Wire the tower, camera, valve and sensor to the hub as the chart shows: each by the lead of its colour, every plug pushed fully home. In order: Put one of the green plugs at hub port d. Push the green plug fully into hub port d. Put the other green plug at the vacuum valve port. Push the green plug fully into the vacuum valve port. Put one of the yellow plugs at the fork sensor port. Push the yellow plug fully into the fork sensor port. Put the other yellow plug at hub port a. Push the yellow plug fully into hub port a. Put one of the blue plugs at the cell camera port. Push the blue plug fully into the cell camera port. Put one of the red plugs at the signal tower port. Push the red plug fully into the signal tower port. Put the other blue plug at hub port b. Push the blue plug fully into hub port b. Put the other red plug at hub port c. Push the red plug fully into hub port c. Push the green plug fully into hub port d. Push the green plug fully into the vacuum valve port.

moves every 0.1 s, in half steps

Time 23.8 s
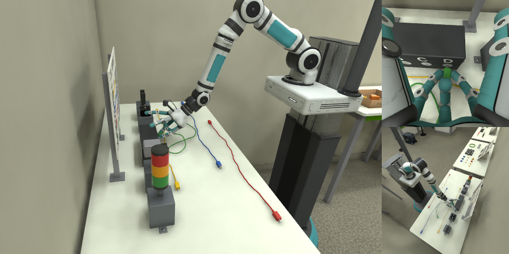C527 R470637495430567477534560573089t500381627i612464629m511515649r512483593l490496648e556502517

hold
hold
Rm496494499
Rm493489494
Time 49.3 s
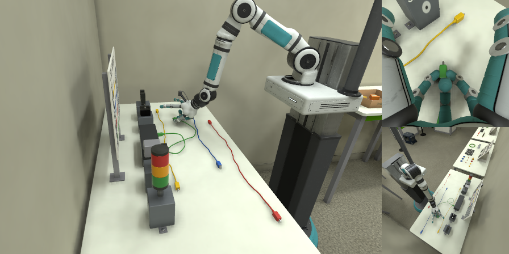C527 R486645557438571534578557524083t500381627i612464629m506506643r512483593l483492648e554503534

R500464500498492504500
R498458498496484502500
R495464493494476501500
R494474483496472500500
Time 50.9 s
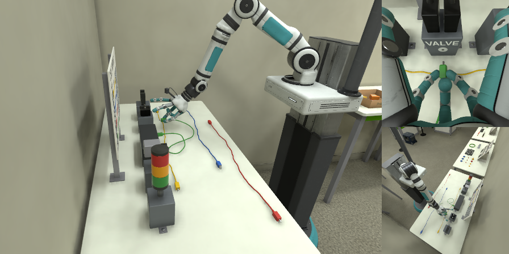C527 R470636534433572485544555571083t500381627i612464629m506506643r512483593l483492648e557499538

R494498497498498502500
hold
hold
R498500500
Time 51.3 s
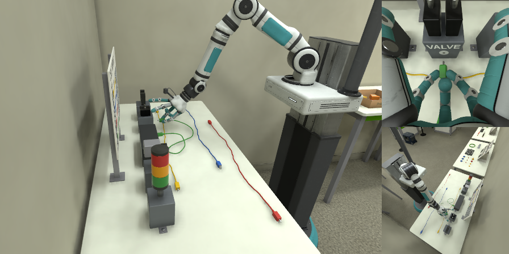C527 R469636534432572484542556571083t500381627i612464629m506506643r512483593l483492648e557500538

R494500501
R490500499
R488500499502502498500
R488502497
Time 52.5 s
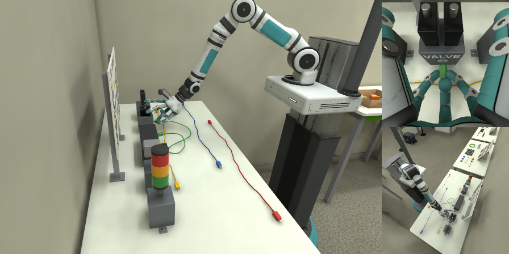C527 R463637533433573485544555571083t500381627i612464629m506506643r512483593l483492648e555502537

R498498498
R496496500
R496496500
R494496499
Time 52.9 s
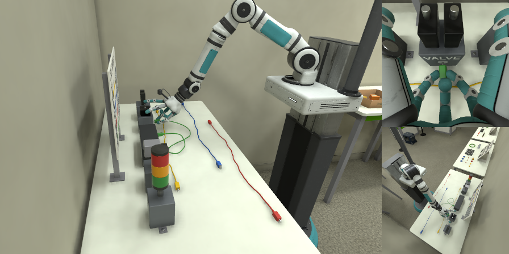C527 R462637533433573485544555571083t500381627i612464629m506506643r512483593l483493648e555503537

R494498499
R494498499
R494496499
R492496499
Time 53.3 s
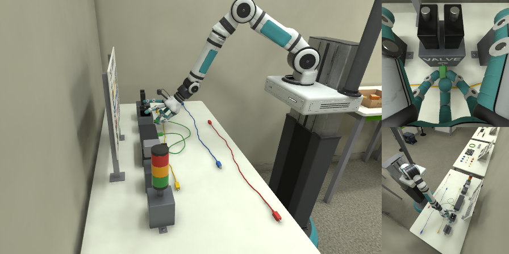C527 R462637532433573485544555571083t500381627i612464629m506507643r512483593l482494648e555503537

R492496499
hold
R494496499
hold
hold
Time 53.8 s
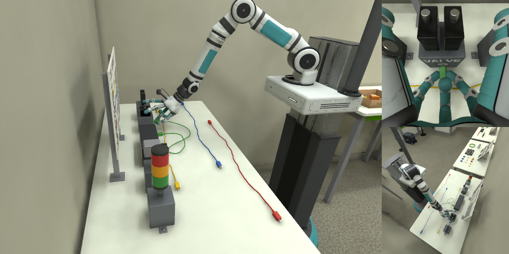C527 R461637532433573485544555571083t500381627i612464629m505507643r512483593l481495648e555503537

R494496499
hold
R494494499
R496496498
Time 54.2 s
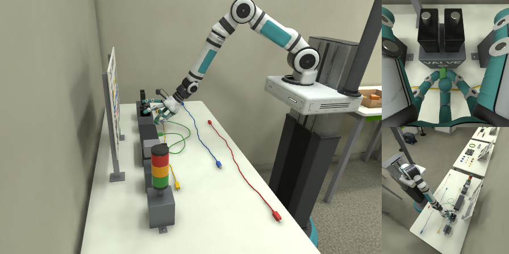C527 R460637532433573485544555571083t500381627i612464629m506506643r512483593l482495648e554503537

R496494498
hold
hold
hold
Rm503505500l494498500
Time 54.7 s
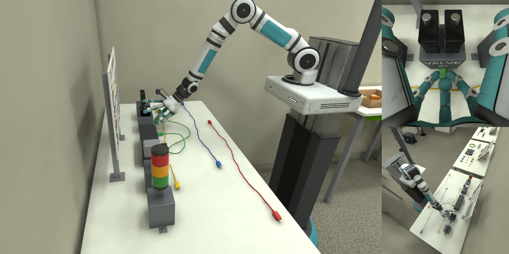C527 R460636532433573485544555571083t500381627i612464629m506506643r512483593l481495648e554503537

hold
Rm504505500
Rm504504500l496498500
Rm504505500l499499500
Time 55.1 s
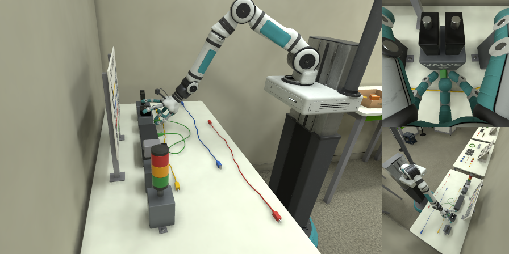C527 R459636532433573485544555571087t500381627i612464629m510512643r512483593l476493647e554503536

Rm505508503l501500500
Rm504507504
Rl501500499
hold
hold
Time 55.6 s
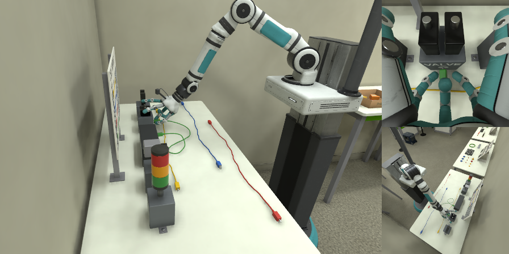C527 R460636532433573485544555571093t500381627i612464629m514519646r512483593l477493647e554503536

R510498501
R519500504
R525500505498498502500
R527502505498498504500
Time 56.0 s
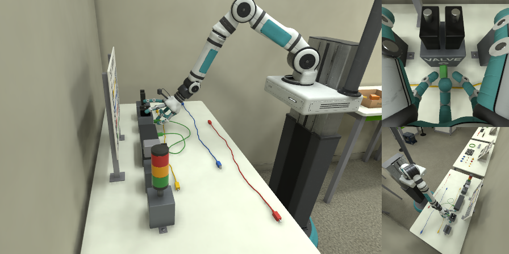C527 R463636532432572484543556571093t500381627i612464629m514519646r512483593l477493646e555502537

R525502505498498504500
R521502504498498502500
R512500503
R506500501
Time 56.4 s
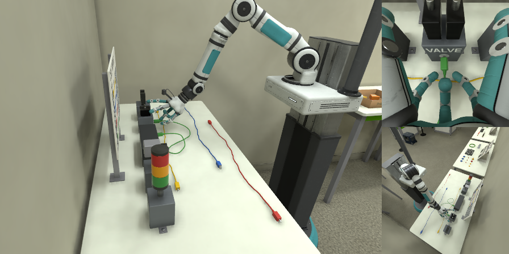C527 R466637533431571483541557571093t500381627i612464629m514519646r512483593l477493646e556502538

hold
R502498500
Rm496495500l506502500
hold
hold
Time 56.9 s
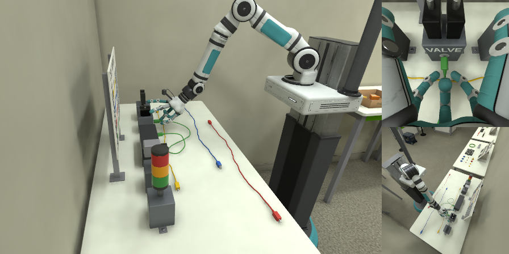C527 R467637533431571483541557571090t500381627i612464629m511516647r512483593l481494647e556502538

Rm496495500l506502500
Rm497495500l506502500
Rm497495500l506502500
Rm497495500l506502500
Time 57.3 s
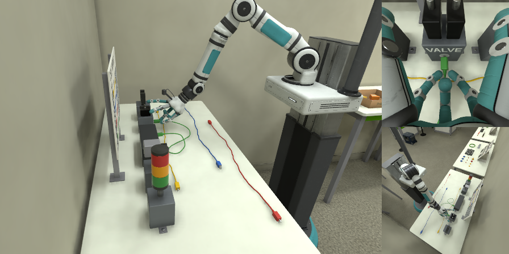C527 R466637533431571483541557571086t500381627i612464629m508511647r512483593l487496647e556502538

Rm496495499l506502499
Rm496495498l507502498
Rl507502498
Rm495494497l509502497
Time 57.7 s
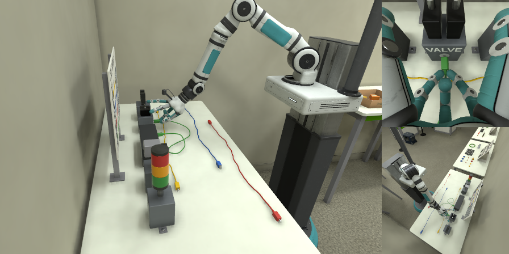C527 R467637533431571483541557571084t500381627i612464629m507508647r512483593l491497647e556502538

Rm493493496l510502496
Rl512503493
Rm490492493l511503493
R498498498m489492493
R498498496
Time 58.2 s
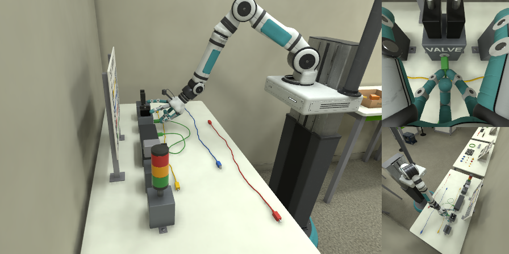C527 R467637533432571483541557571083t500381627i612464629m506507647r512483593l491497647e556502538

R496496496
R494496497
hold
R492498497
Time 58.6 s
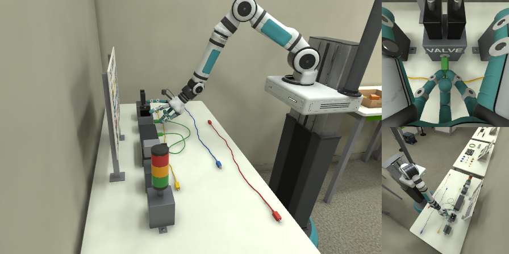C527 R466637533432571483541557571083t500381627i612464629m504509648r512483593l490498648e556502538

R490496497
R490496497
R490494497m500494497l506500497
R489496495m502492496l510499495
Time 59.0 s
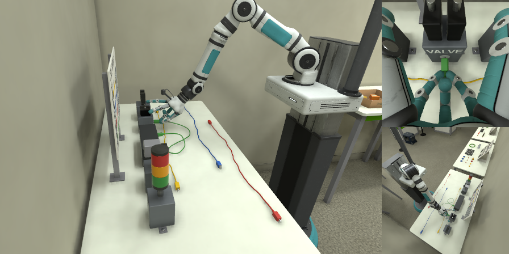C527 R466637532432571483542557571084t500381627i612464629m504510648r512483593l489499648e555502538

R487496495m503489496l512498494
Rm501486494l515496493
R488494497m500484493l515495493
R487494495m497486493l514496492
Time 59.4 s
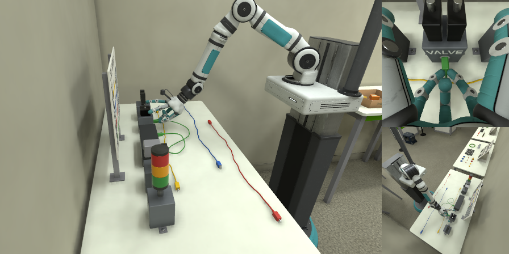C527 R465637532432572483542556571084t500381627i612464629m509507647r512483593l493496646e555502538

R485492496
R483492496
R483492496
hold
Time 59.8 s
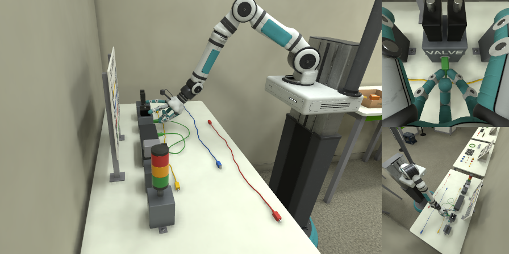C527 R465637532432572483542556571084t500381627i612464629m508507647r512483593l493496646e555502538

hold
R487492495
R492494497
R494494499
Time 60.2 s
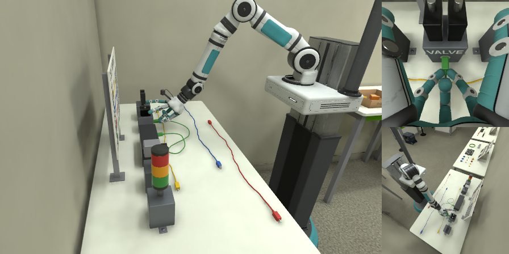C527 R466637532432572483542556571084t500381627i612464629m508506647r512483593l493495646e555502538

R496494500
R498494500
R500496500
R502496502
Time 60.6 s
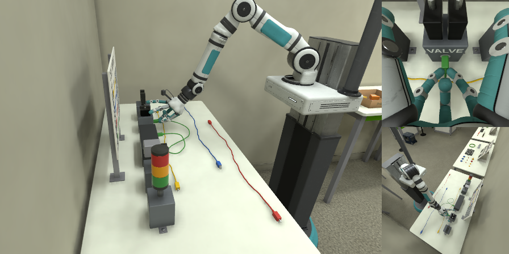C527 R466637532432571483542557571084t500381627i612464629m510504647r512483593l495492646e555502538

R504496502
Rm492503499l499509500
Rm490502498l500510500
Rm489501496l501510499
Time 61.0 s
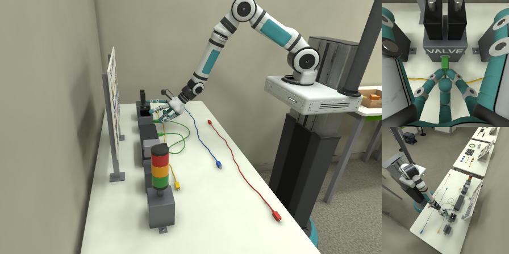C527 R466637532431571483541557571083t500381627i612464629m506507647r512483593l491495648e555502538

Rm488499495l504511496
Rm487497494l507512494
Rm487494492l508512493
hold
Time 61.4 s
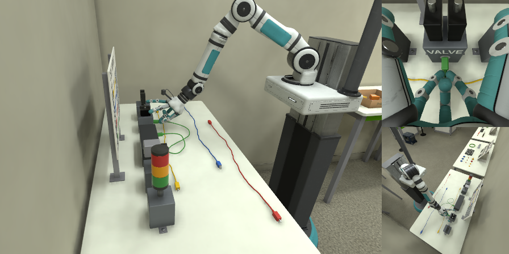C527 R466637532431570483541557571084t500381627i612464629m504509647r512483593l490499648e555502538

Rm504505501l494498501
hold
hold
Rm504504500l495497500
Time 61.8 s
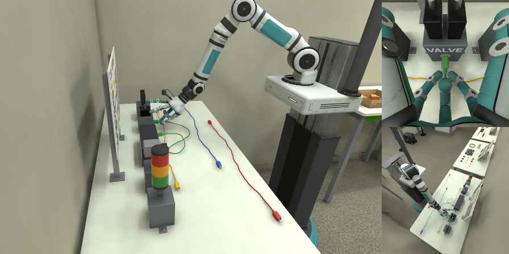C527 R466637532431571483541557571087t500381627i612464629m507514648r512483593l485497649e556502538

Rm505504500l495497500
Rm505504500l495497500
Rm505504500l495497500
Rm504504500l495498500
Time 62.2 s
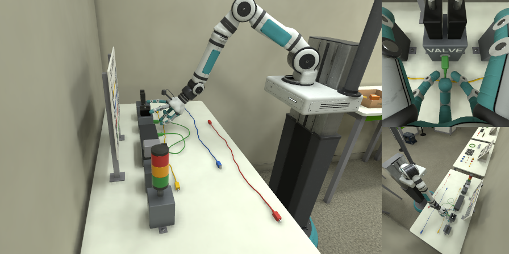C527 R466637532431571483541557571091t500381627i612464629m512518647r512483593l480494648e555502538

Rm503502499l495498499
Rl498499499
hold
Rl500500499
hold
R502494502
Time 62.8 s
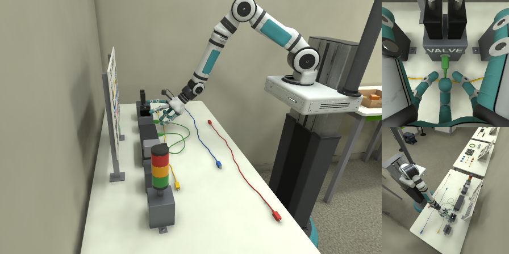C527 R466637532431571483541557571093t500381627i612464629m514519646r512483593l477493647e555502538

R506478503500502502500
R511458505500506504500
R513446505501512506500
R511448507499518508500
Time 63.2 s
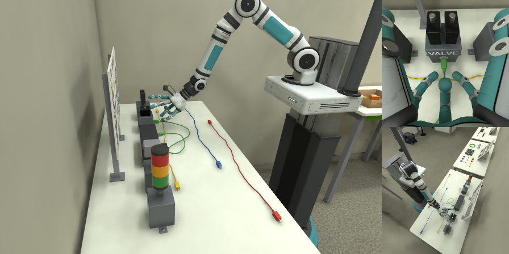C527 R468630533429569486543558569093t500381627i612464629m515519646r512483593l477493646e559496537

R509462509501522506500
R510478513502524504500
R506488517502526504500
R503494524502526504500
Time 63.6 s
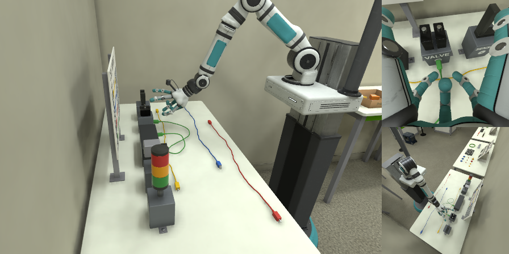C527 R469624536425566500552559561093t500381627i612464629m515519646r512483593l477493646e562492534

R502498532504528504500
R501500540504530502500
R497498545504532502500
R493498547504532502500
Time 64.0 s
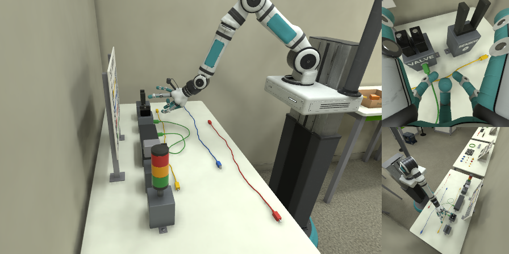C527 R469624545426565518563559550093t500381627i612464629m515519646r512483593l477493646e562493532

R494498549504532502500
R494500551504534500500
R492498551504534500500
R492498549502534500500
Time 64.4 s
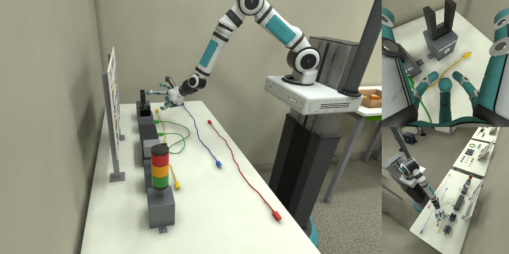C527 R467624556432564536574558535093t500381627i612464629m515519646r512483593l477493646e560495532

R491498547500534500500
R489500544498534498500
R489504542496534498500
R487510542494534499500
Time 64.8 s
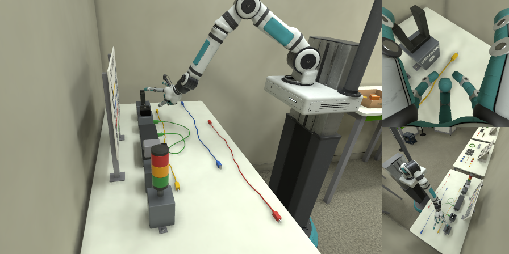C527 R464625566444565551580558514093t500381627i612464629m515519646r512483593l477493646e557499532

R485516542492532499500
R483524540492530497500
R481532541492528499500
R481538542492524499500t500502501
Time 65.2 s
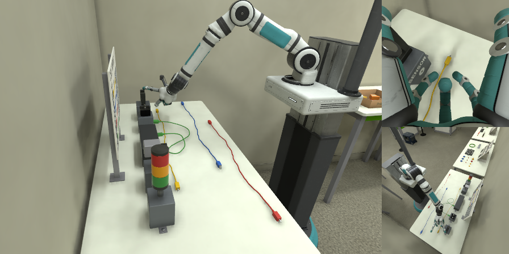C527 R460630574457569558582557493094t500379625i612464629m515519646r512483593l477493646e552507534

R481542542494516499500t500505503
R482532534498508502500t500502501
R490520519500504502500t500499500
hold
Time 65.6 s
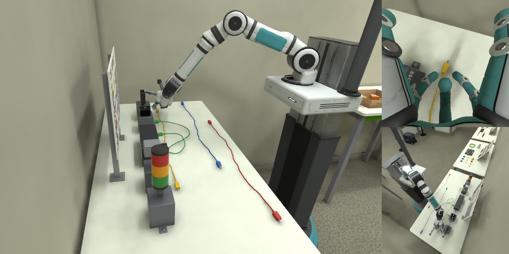C527 R457638582462571559581557484092t500382628i612464629m515519646r512483593l477493646e548516538

hold
hold
hold
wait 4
R498506504
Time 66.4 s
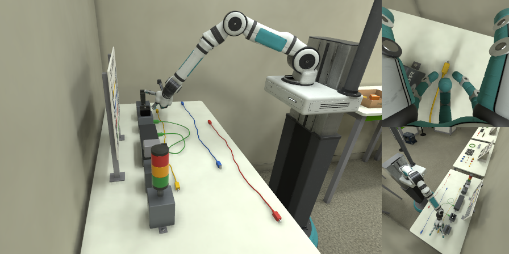C527 R457638582462571559581557484093t500381627i612464629m515519646r512483593l477493646e548516538

R495516511
R496522515
R496524515
R495522513
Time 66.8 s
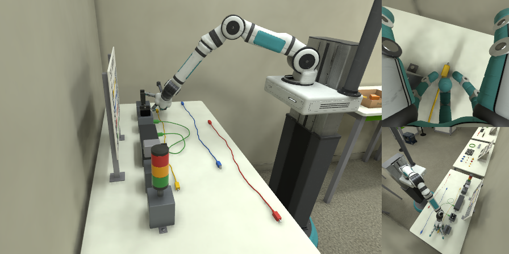C527 R455642584462571560581557484093t500381627i612464629m515519646r512483593l477493646e546521539

R495518511
R497510506
hold
hold
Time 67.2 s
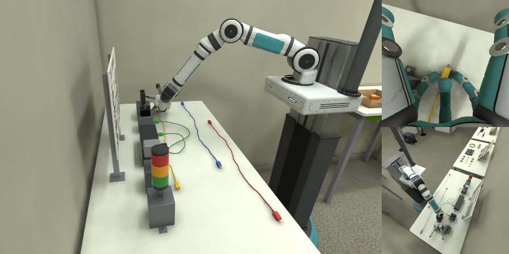C527 R454645586462571560581557484093t500381627i612464629m515519646r512483593l477493646e546524540

hold
Rm496496500l506502500
R502498502
Rm496495500
Rm497496500l504501500
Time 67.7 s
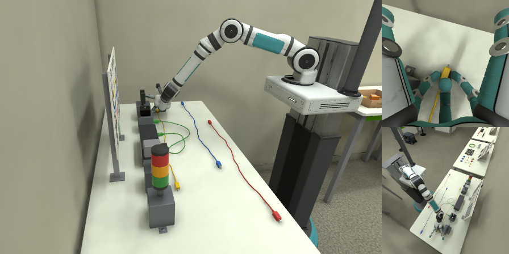C527 R454645586462571559581557484090t500381627i612464629m511516647r512483593l482494647e546524540

Rl503501500
hold
hold
hold
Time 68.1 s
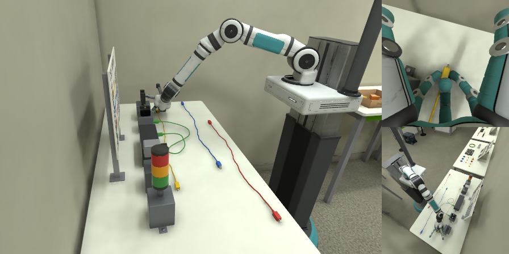C527 R454645586462571559581557484089t500381627i612464629m510514647r512483593l484495647e546524540

Rm499498499l502501499
Rl503501499
Rl504501499
Rm498498498
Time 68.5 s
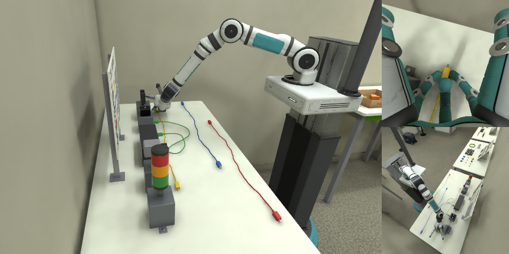C527 R454645586462571559581557484088t500381627i612464629m510513647r512483593l485495647e546524540

Rm496496500l506502500
Rm492490493l512504493
hold
hold
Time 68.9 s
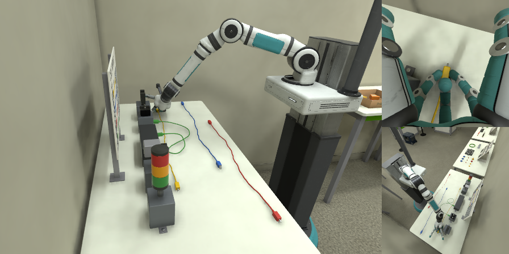C527 R454645586462571559581557484087t500381627i612464629m511511646r512483593l488494646e546524540

Rm491494494l508506494
hold
hold
hold
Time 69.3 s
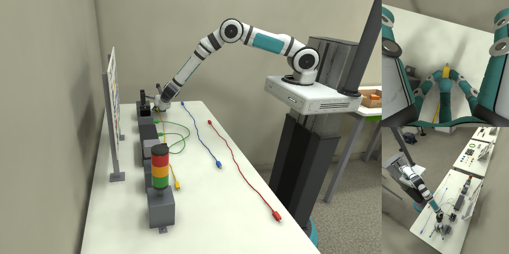C527 R454645586462571559581557484087t500381627i612464629m510511646r512483593l487495646e546524540

hold
hold
R512484501498498498500
R521470504498494496500
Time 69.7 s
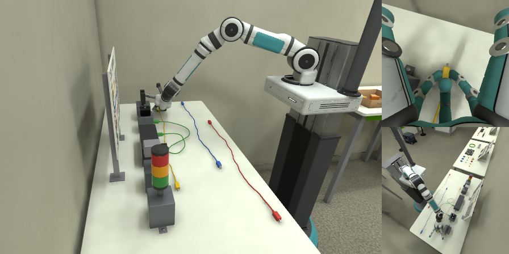C527 R456643586462571558581556485087t500381627i612464629m510511646r512483593l487495646e546523540

R523466505495486493500
R521474506493478489500
R517480504493472489500
R517484504493470489500
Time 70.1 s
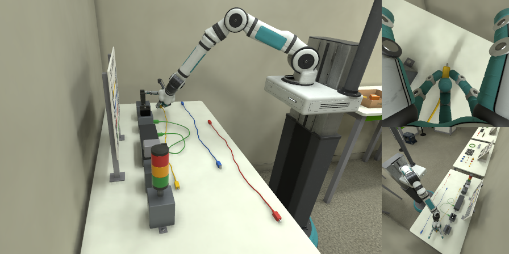C527 R459638586458577548587549497087t500381627i612464629m510511646r512483593l487495646e550513544

R518486500493470489500
R520486500491470491500
R522488495491470493500
R523490493493470495500
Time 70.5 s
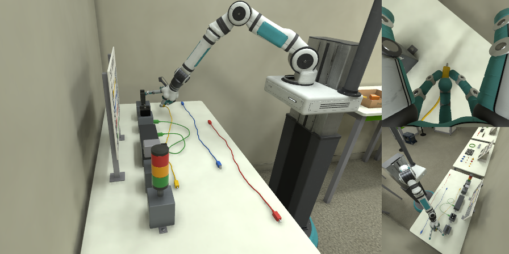C527 R463636586454582534589544514087t500381627i612464629m510511646r512483593l487495646e554507548

R523490489493468495500
R523490491494468497500
R521492490494468499500
R521496488494468499500
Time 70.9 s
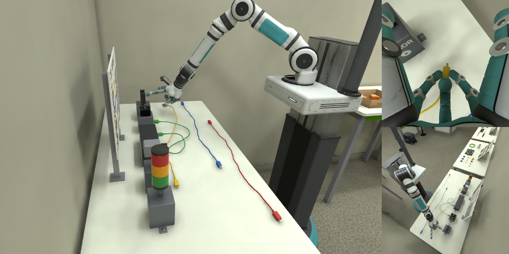C527 R467634583449584519584543534087t500381627i612464629m510511646r512483593l487495646e558502552

R518496486494468501500
R515496488494468503500
R511498489495468507500
R509500489495468509500
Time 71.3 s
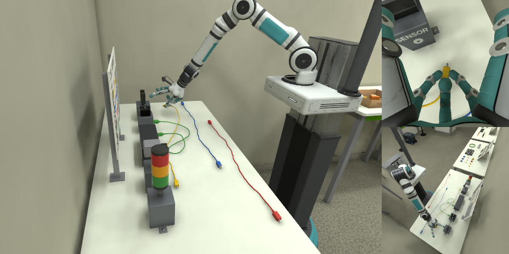C527 R469634580444583503572547551087t500381627i612464629m510511646r512483593l487495646e561500556

R503498488497468508500
R500498486497468508500
R496500484497468510500
R494500485497470512500
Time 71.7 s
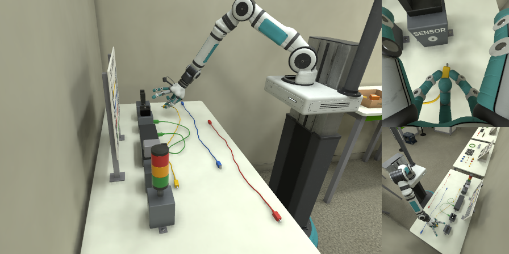C527 R468634576440579488555552565087t500381627i612464629m510511646r512483593l487495646e561502559

R490502485500472514500
R486502483500472514500
R480502480500476514500
R475504477499480512500
